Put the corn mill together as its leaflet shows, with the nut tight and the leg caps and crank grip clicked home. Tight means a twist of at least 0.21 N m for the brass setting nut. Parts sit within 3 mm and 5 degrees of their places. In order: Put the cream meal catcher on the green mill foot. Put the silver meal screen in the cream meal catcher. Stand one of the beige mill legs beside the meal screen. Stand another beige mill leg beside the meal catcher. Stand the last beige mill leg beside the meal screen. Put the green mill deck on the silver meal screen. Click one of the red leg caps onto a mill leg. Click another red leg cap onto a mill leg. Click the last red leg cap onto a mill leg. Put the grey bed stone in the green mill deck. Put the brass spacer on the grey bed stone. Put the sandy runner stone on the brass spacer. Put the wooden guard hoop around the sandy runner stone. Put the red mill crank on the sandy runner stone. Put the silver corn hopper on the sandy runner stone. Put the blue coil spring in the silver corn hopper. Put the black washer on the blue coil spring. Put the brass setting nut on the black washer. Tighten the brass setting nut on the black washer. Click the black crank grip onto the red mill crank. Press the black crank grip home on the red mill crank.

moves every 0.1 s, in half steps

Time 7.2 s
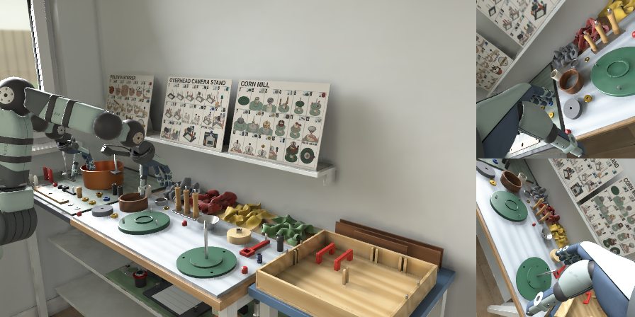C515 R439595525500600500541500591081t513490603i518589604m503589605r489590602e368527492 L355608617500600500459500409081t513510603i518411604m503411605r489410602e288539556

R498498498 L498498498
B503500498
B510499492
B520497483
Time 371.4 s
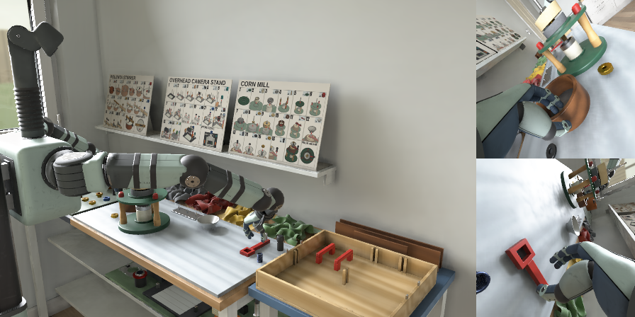C515 R514654567520596521427500569040t513513604i520566605m505565605r492534556e467580513 L373653675514597479409521537022t513477604i520443605m505443605r492466555e304572651

L498498498i500499500
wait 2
Lt500497500i500504500m500504500
Lt500496500m500505500
Lt500496500i500504500
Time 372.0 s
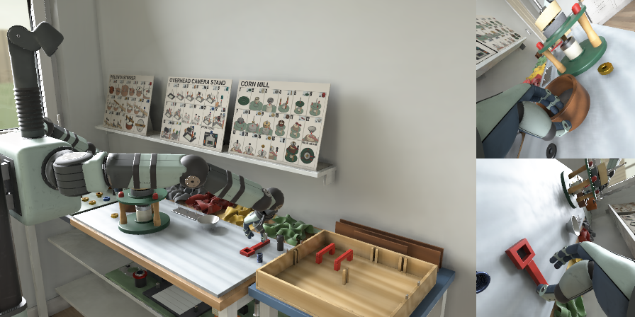C515 R514654566520596521427500569040t513513604i520566605m505565605r492534556e467580513 L373653675514597480409521537020t513477604i520445605m505445605r492466555e304572651

Lt500496500i500505500m500505500
Lt500497500m500505500
Lt500497500i500505500m500505500
Lt500496500i500505500m500505500
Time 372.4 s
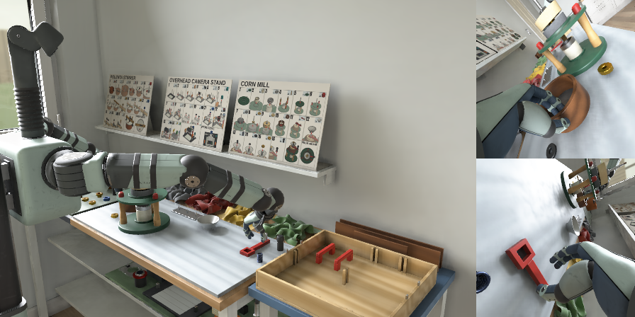C515 R514654566520596521427500569040t513513604i520566605m505565605r492534556e467580513 L373653675514597480409521537011t513473604i520450605m505450605r492466555e304572651

Li500505500m500501500
Lt500496500i500505500m500499500
Lt499500500i500501500m500502500
Lt501487495i498507497m499508497r500500499
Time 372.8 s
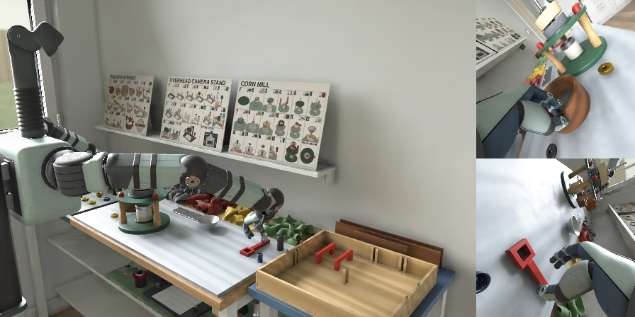C515 R514654566520596521427500569040t513513604i520566605m505565605r492534556e467580513 L373653675514597480409521537006t513471605i520453606m505451606r492466555e304572651

Lt503475488i497513493m499514493r500500497
Lt504468482i496517491m499516490
Lt504470483i497516492
Lm499516491r500500498
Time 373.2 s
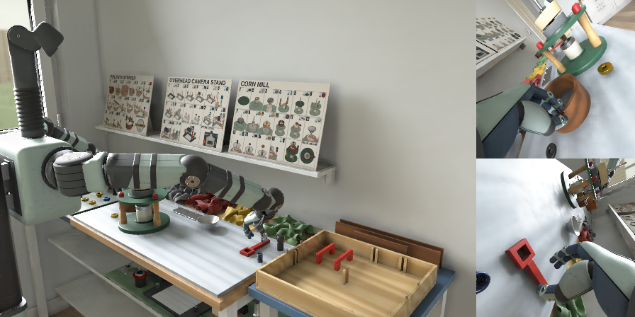C515 R514654567520596521427500569040t513513604i520566605m505565605r492534556e467580513 L373653675514597480409521537002t513468603i521454605m505453605r492466552e304572651

Lr500500498
Lt504471484i498517492r500500498
hold
Li498518492r500500498
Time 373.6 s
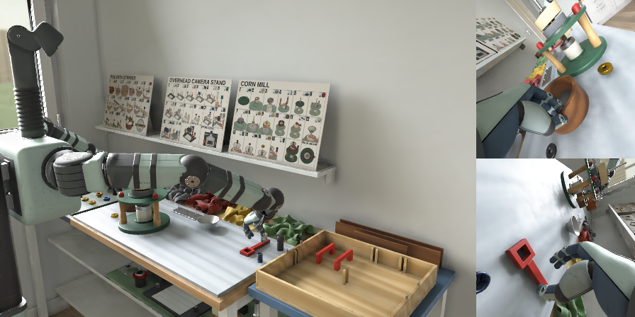C515 R514654566520596521427500569040t513513604i520566605m505565605r492534556e467580513 L373653675514597480409521537002t513468603i520453605m504453605r492466550e304572651

hold
L497494496
L499488496i495517492r500499498
L500484498
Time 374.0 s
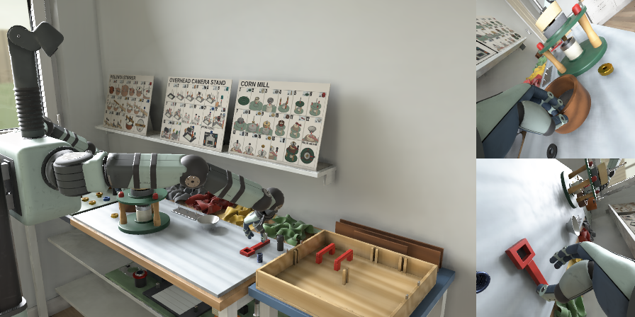C515 R514654567520596521427500569040t513513604i520566605m505565605r492534556e467580513 L373652675514597480409521537002t513468603i521454605m505453605r492466548e304571651

L498482498
L498478498
L498472498i498518491r500499500
L500466498
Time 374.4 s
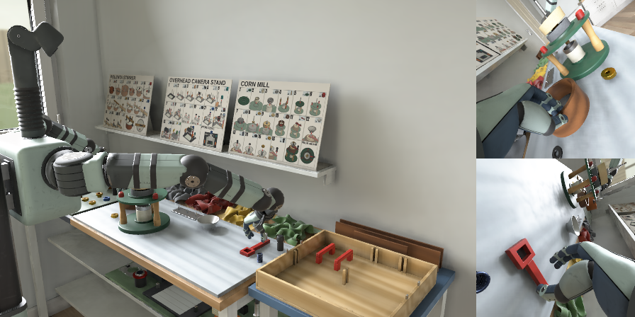C515 R514654567520596521427500569040t513513604i520566605m505565605r492534556e467580513 L373648675514597480409521537002t513468603i518453606m504454605r492465547e303569651

L499472496
L499486496
hold
hold
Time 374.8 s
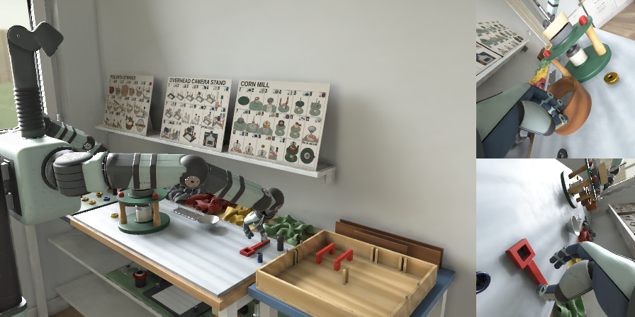C515 R514654566520596521427500569040t513513604i520566605m505565605r492534556e467580513 L373645674514597480409521537002t513468603i520454605m505453605r492464547e302567650

L498486498
L498474498500500498500
L499458496
L499446494498500498500
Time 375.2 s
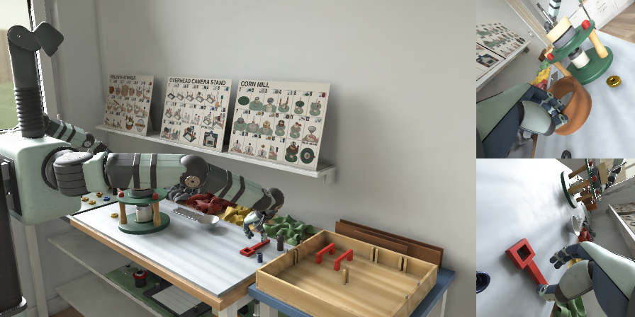C515 R514654567520596521427500569040t513513604i520566605m505565605r492534556e467580513 L373641675514597479409521537002t513468603i520454605m505453605r492464547e301565650

L499432494497500496500
L499422496497500496500
L499420494497500496500e484478490
L499418494497500496500
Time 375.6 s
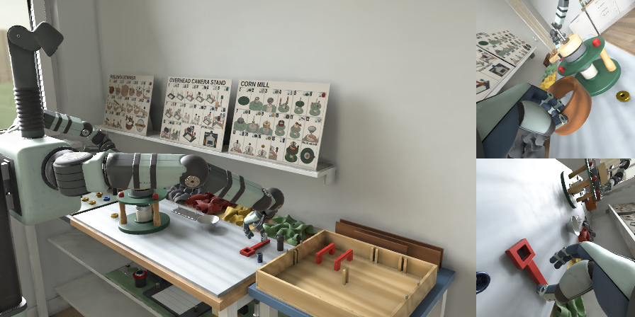C515 R514654566520596521427500569040t513513604i520566605m505565605r492534556e467580513 L373626674517596478410524536002t513468603i520454605m505453605r492464547e297559648

L499418492497500496500t502471484
L501416492497500496500
L502418489497500496500
L506420485497500496500
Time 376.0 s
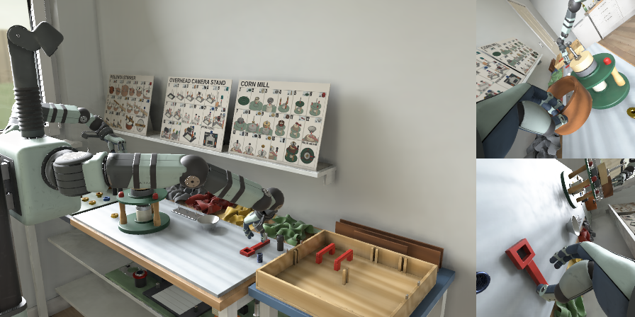C515 R514654566520596521427500569040t513513604i520566605m505565605r492534556e467580513 L374609672519595476410527535002t513468603i520454605m505453606r492464547e294554645

L510424476499500496500
L515428467
L517432457
L520436448
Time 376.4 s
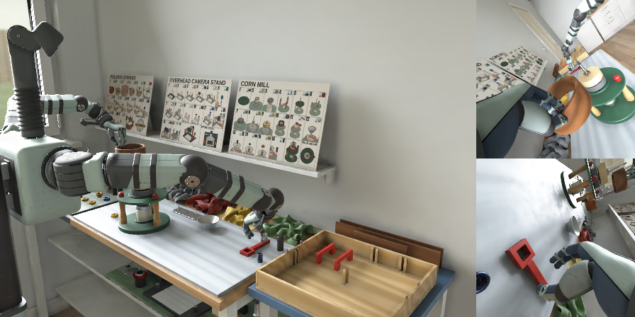C515 R514654567520596521427500569040t513513604i520566605m505565605r492534556e467580513 L377594666520595476411528535002t513468603i520454605m505453606r492464547e291549642

L520442446
L520446446
L523454444
L528464439e504498499
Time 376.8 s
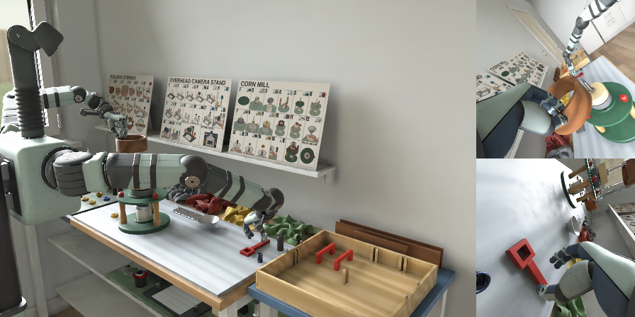C515 R514654566520596521427500569040t513513604i520566605m505565605r492534556e467580513 L382583655520595476411528535002t513468603i520454605m505453606r492464547e290546639

L531476430
L530488426
L530498424
L528508426t503472485i495518491m499517490
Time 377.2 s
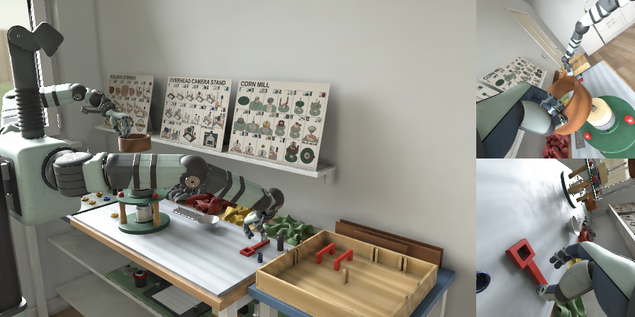C515 R514654566520596521427500569040t513513604i520566605m505565605r492534556e467580513 L388580641520595476411528535002t513468603i520454605m505453606r492464547e290545639

L526526435
L522544446
L513560466
L503572483
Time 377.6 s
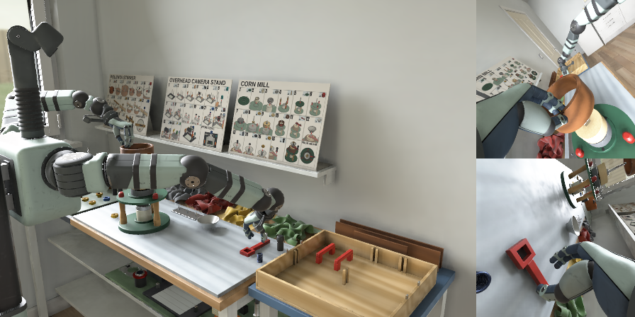C515 R514654566520596521427500569040t513513604i520566605m505565605r492534556e467580513 L393589630520595476411528535002t512468603i521455605m506453606r492464547e292547641

L499568496
L498558500
L498542500
L498528498
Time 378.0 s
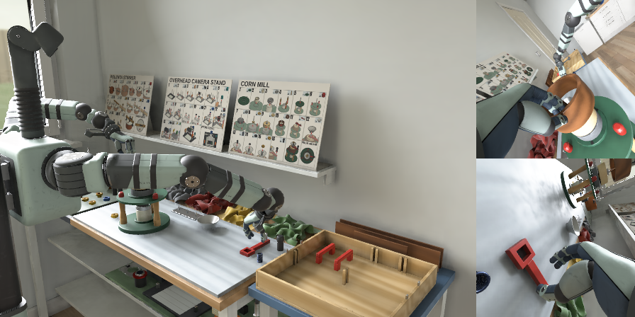C515 R514654567520596521427500569040t513513604i520566605m505565605r492534556e467580513 L394601629520595476411528535001t512468603i521455605m506453606r492464547e293550643

L497514496t505472485i495517491m497517489
hold
hold
hold
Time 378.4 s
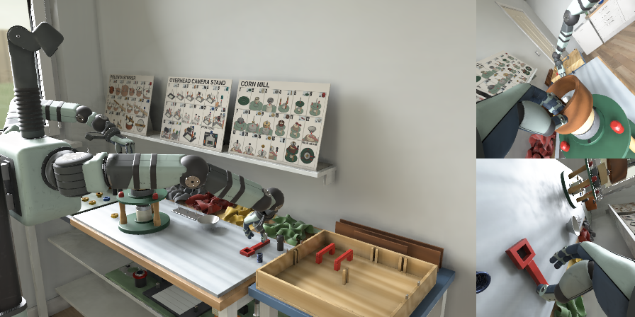C515 R514654566520596521427500569040t513513604i520566605m505565605r492534556e467580513 L394603629520595476411528535002t513468603i519454605m507453605r492464547e293551643

hold
hold
L496498501
hold
hold
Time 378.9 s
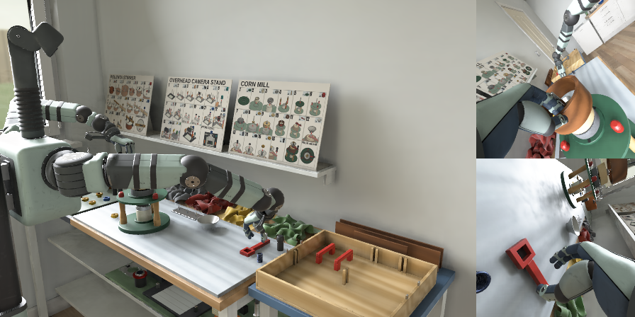C515 R514654566520596521427500569040t513513604i520566605m505565605r492534556e467580513 L394603629520595476411528535001t513468603i519454605m507453605r492464547e293551643

hold
L498500500
L498502500
L500506500
L500508500498500500500
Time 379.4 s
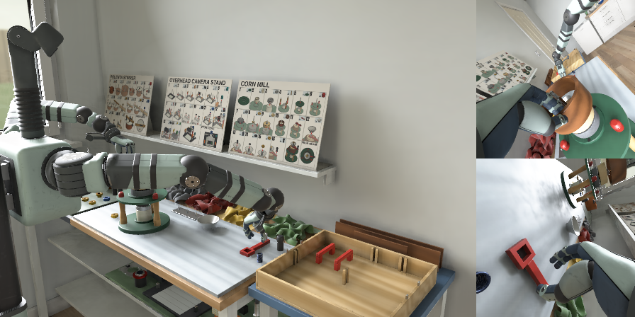C515 R514654566520596521427500569040t513513604i520566605m505565605r492534556e467580513 L394604630520595476411528535001t513468603i519454605m507453605r492464547e293551644

L498510500
L498510500
L498510500
L498510500
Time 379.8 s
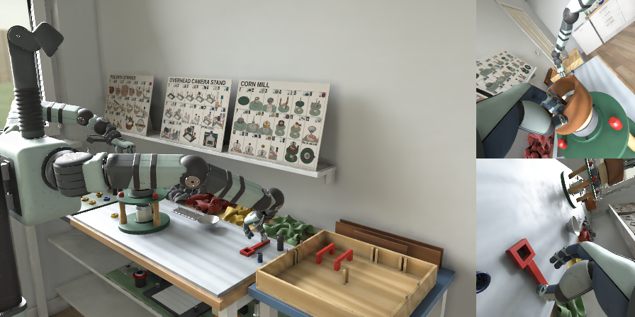C515 R514654566520596521427500569040t513513604i520566605m505565605r492534556e467580513 L394607630520595475411528535001t513468603i519454605m507453605r492464547e294552644

L498510500
L498510500
L498508500
L498508498
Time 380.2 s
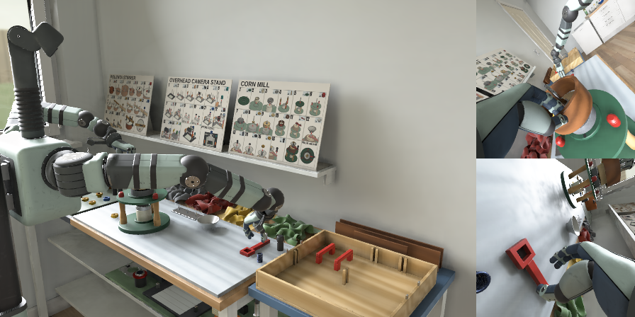C515 R514654566520596521427500569040t513513604i520566605m505565605r492534556e467580513 L394609630520595475411528535001t513468603i519454605m507453605r492464547e295552645

L498508498
L500510498
L500508500
L500508498500500502500
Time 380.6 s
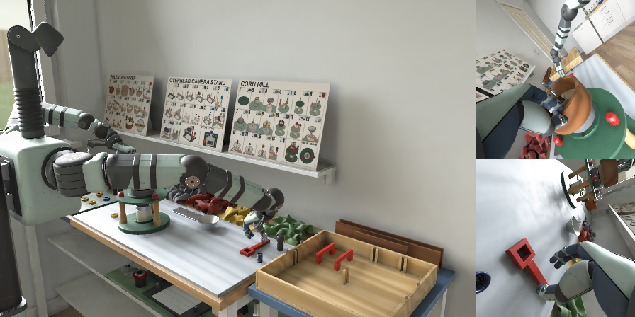C515 R514654566520596521427500569040t513513604i520566605m505565605r492534556e467580513 L394611630520595475411528535001t513468603i519454605m507454605r492464547e295553645

L500506498501500504500
L499506496503500506500
L499504496503500506500m497517489
L499502496503500506500
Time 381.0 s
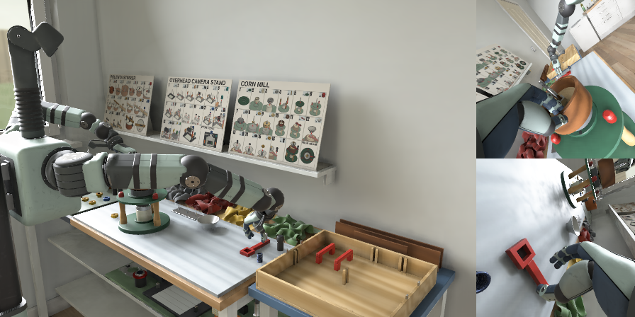C515 R514654566520596521427500569040t513513604i520566605m505565605r492534556e467580513 L395613630516596477410524536001t513468603i519454605m506454605r492464547e297552645

L500502498503500506500
L502502498503500506500
L502504498503500506500
L502504498505500505500
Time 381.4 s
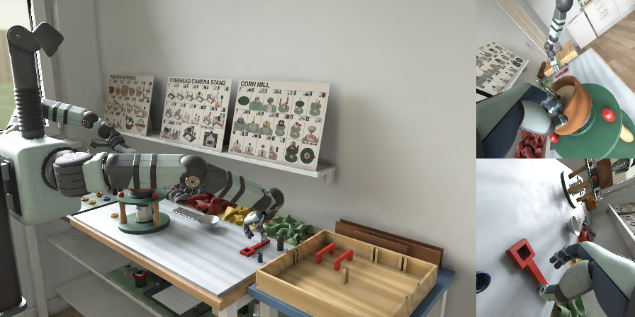C515 R514654566520596521427500569040t513513604i520566605m505565605r492534556e467580513 L395614630512597479409519536001t513468603i519454605m506454605r492464547e300550645

L501502496505500505500
L501502496503500506500
L499502496503500506500
L500504498503500506500
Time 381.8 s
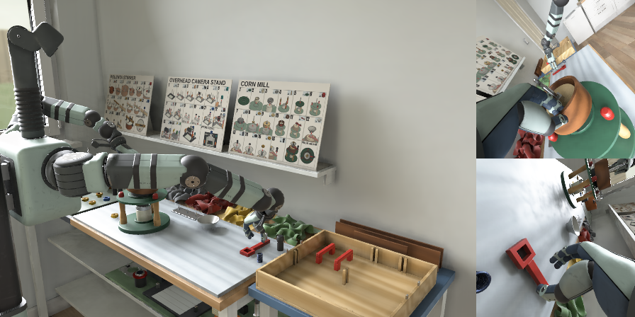C515 R514654566520596521427500569040t513513604i520566605m505565605r492534556e467580513 L396614629507598482408514537001t513468603i519454605m506454605r492464547e303548645

L501504496503500506500e517498503
L501504496503500506500
L502502498503500504500
L500500498503500504500
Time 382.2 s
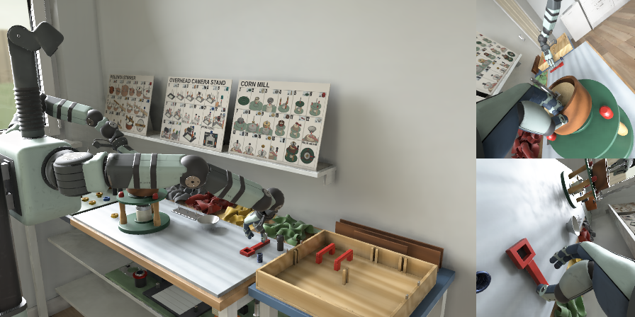C515 R514654566520596521427500569040t513513604i520566605m505565605r492534556e467580513 L397615629504599484408510537001t513468603i519454605m506454605r492464547e305547645

L500500498
hold
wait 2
L496498499500500500500
L497498496500500502500
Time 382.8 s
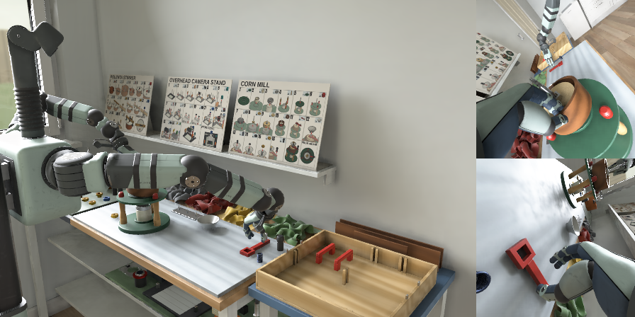C515 R514654566520596521427500569040t513513604i520566605m505565605r492534556e467580513 L397616629503599484407508537001t513468603i519454605m506454605r492464547e306546645

hold
L499498496502500502500
hold
hold
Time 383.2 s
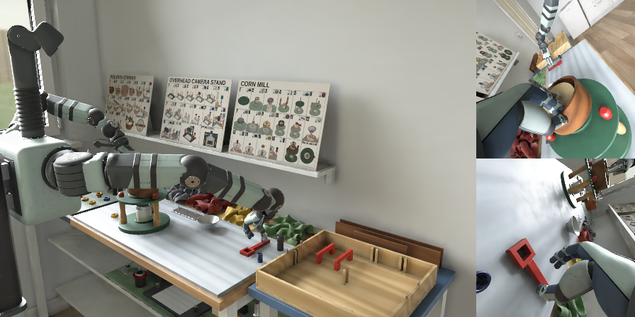C515 R514654566520596521427500569040t513513604i520566605m505565605r492534556e467580513 L397616628501599485407507537001t513468603i519454605m506454605r492464547e307545644

hold
Lt504472486i497517491m498518488
L497498496500500500500t503479491i498513494m498514492
Lt501492497i499505498m499505497
L498498498t500500499i499499500m501500500
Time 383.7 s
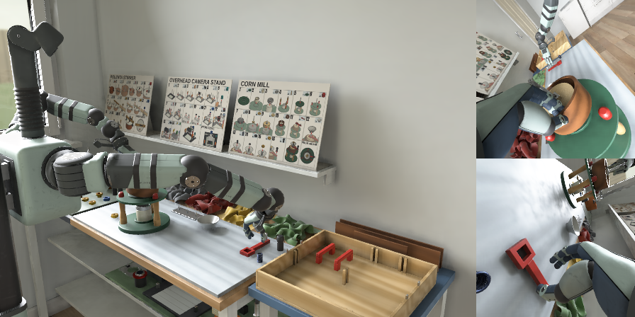C515 R514654566520596521427500569040t513513604i520566605m505565605r492534556e467580513 L397616628501599485407506537003t513469604i519454605m506454605r492464547e307545644

Lm500499500
Lt500500499i500499500
Lt500501500m500499500
Lt500502500i499498499m500497499
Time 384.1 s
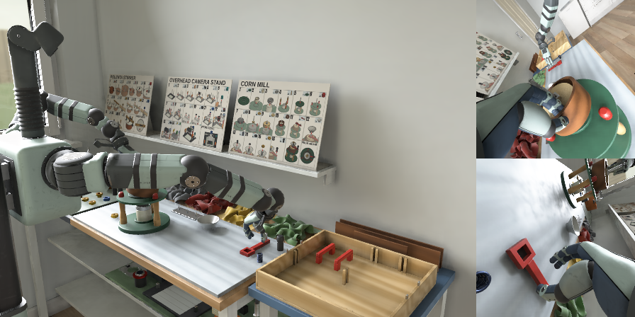C515 R514654566520596521427500569040t513513604i520566605m505565605r492534556e467580513 L397616628501599485407506537007t513471603i519451606m506452606r492464547e307545644

Lt500507500i499493499m500492499r500501502
Lt500507501i500493500r500501504
Lt500505501i501494500r500501504
Lr500501505
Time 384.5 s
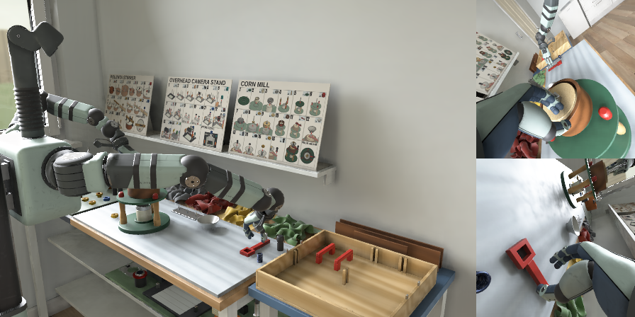C515 R514654566520596521427500569040t513513604i520566605m505565605r492534556e467580513 L397615628501599485407507537020t513477604i519445605m506444605r492465550e307545644

Lr500501504
Lt500499500i501500500r500501504
Lm499501500
L495498497
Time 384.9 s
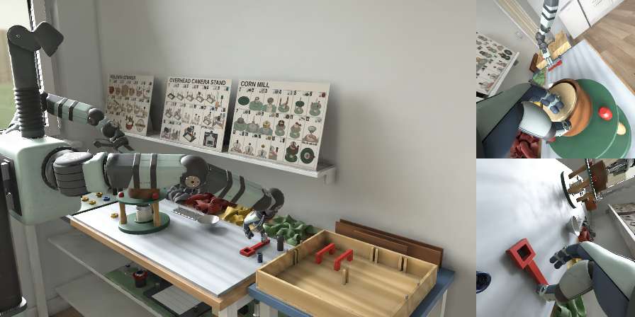C515 R514654566520596521427500569040t513513604i520566605m505565605r492534556e467580513 L397616628501599485407507537020t513477604i520444605m505444605r492466555e307545644

hold
hold
hold
L498498498499500496500
L497498496498498490500
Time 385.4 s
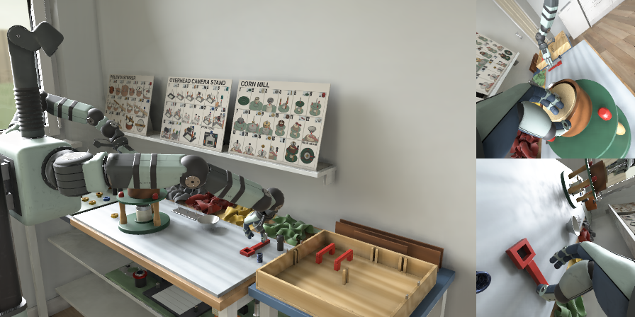C515 R514654566520596521427500569040t513513604i520566605m505565605r492534556e467580513 L397615628502599485407507537020t513477604i520444605m505445605r492466556e307545644

L495498493499498482500t500497499i500501500m500501500
L495498493498496478500t501489497i499504499m500504499r500500498
L494498491498496476500t500501500i500499500m500499500r499500500
L494496491498496476500t500493498i499503499m500503499r500500499
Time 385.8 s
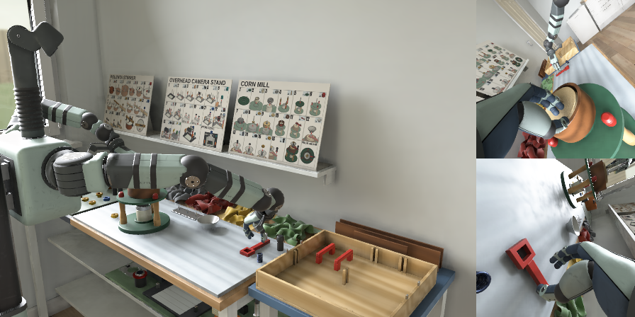C515 R514654566520596521427500569040t513513604i520566605m505565605r492534556e467580513 L397615626516597484408521535012t513471603i520446604m505447604r492466555e300550645

L494498491498496474500t499505502i500499501m500499501r500500501
L496498490498496474500t500499500i500501500m500501500
L496500490500496476500t501489497i500505499m500505498r500499499
L494498491500496476500t500502501i500500501m500500501r500500501
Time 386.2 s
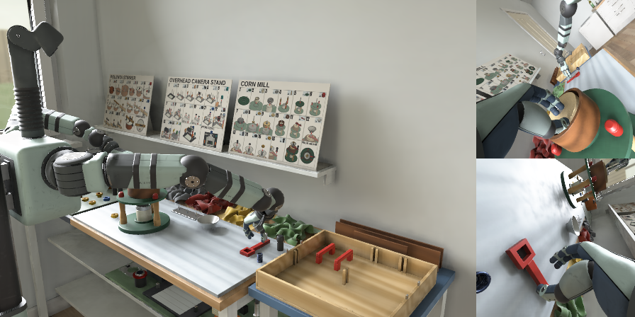C515 R514654566520596521427500569040t513513604i520566605m505565605r492534556e467580513 L397615625534593484413537532010t513471603i520447605m505448604r492466555e292558646

L495498493499496480500i500499501
L497498494498498486500r500500501
L497498496499500492500
Lt500502500
